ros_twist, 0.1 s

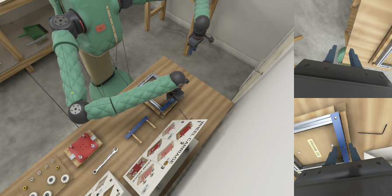R 797 -68 68, 0 0 -100, 100 -1 0, 36. L 692 272 152, -1 0 -100, -1 -100 0, 40. Base. Camera 1018 -549 974, -32 37 -87, 74 67 2

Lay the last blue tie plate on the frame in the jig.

right_twist: {linear: {x: -0.009, y: -0.061, z: 0.055}, angular: {x: 0.00, y: 0.00, z: 0.00}}
right_gripper: {position: 0.036}
left_twist: {linear: {x: 0.000, y: 0.000, z: 0.000}, angular: {x: 0.00, y: 0.00, z: 0.00}}
left_gripper: {position: 0.040}
cmd_vel: {linear: {x: 0.000, y: 0.000}, angular: {z: 0.00}}
